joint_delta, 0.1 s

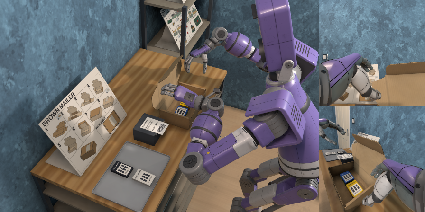R joints 47 49 -1 102 87 -78 -7, 491 -254 978, -9 42 -90, 85 50 15, 70, tips 15 4 125, 21 89 126, 4 89 126, -13 89 122. L joints 78 43 -76 140 -24 -86 106, 499 49 1062, 74 -36 -57, -67 -32 -67, 71, tips 15 -4 124, 21 -90 125, 4 -90 125, -12 -90 121. Torso joints 431. Base. Camera 66 1130 2067, 30 -66 -68, -91 -41 0

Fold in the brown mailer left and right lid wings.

R475508540484517514536499t500500500i500500500m500500500r500500500 L493556543506585562545501t500500500i500500500m501500500r500500500
